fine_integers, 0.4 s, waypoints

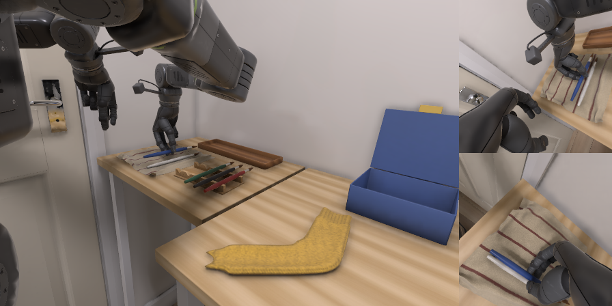R 543 -281 37, -41 -29 -86, 71 49 -50, 8, tips 14 34 124, 24 57 125, 6 57 126, -10 42 60, -22 40 55. L 428 -133 149, 0 1 -100, -100 -4 0, 38, tips 15 -20 125, 24 -73 126, 6 -73 125, -10 -41 66, -22 -39 59. Base. Camera -242 -285 273, 93 -22 -30, -22 -97 3
54313,-28101,3707,-13091,-25007,6762,795,1442,3394,12419,2417,5692,12529,620,5686,12555,-984,4167,5993,-2153,3996,5467,42840,-13315,14857,-22658,21725,77,3813,1472,-2004,12461,2384,-7319,12551,633,-7314,12546,-968,-4054,6564,-2175,-3943,5910,0,0,0

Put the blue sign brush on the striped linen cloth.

54552,-27951,2107,-13094,-25002,6771,616,1442,3391,12419,2413,5697,12536,622,5687,12557,-990,4182,5966,-2074,3946,5489,42914,-13286,14921,-22657,21721,75,3799,1485,-1993,12463,2383,-7285,12547,631,-7374,12534,-971,-4001,6601,-2131,-3965,5844,10,-4,-4
